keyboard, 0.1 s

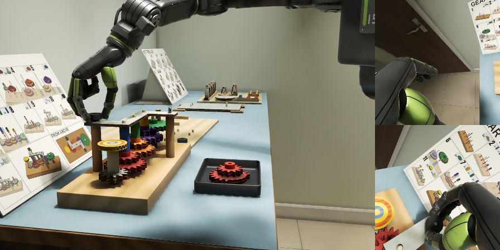R -186 136 776, 1 100 -1, -93 0 -36, 21, tips 14 29 124, 24 65 125, 6 66 125, -10 42 57, -22 42 52. L 31 -164 588, 0 100 0, 93 0 36, 96, tips 15 12 123, 21 -106 124, 4 -106 125, -13 -107 122, -28 -104 102. Base. Camera 1108, 0 20 98, 100 0 0

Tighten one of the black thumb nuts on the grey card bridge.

R> s1 e11 x15
